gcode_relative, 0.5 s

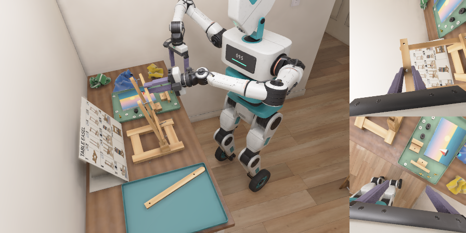R 322 -302 230, 0 0 -100, 0 -100 0, 128. L 649 -93 370, 76 -62 -21, -21 8 -97, 27. Base. Camera 1036 746 1042, -38 -62 -69, -81 59 -9

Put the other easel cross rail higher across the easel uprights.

T2 G91 G1 X2.3 Y-0.5 Z-0.4 A0.0 B0.0 C0.0 S17.2
